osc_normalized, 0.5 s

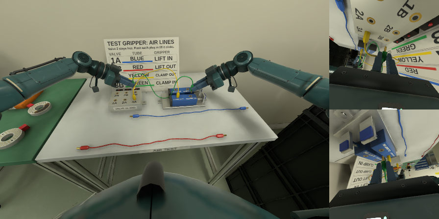R 574 -180 104, 19 74 -64, -97 24 -1, 13. L 627 117 105, 23 -74 -63, 95 30 0, 13. Base. Head -4 45. Camera 110 -6 436, 70 -5 -71, -8 -100 0

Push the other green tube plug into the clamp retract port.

[-0.006, 0.007, -0.109, 0.000, 0.000, 0.000, 1.00, -0.005, -0.004, -0.116, 0.000, 0.000, 0.000, 0.99, 0.000, 0.000, 0.000, 0.000, 0.000]
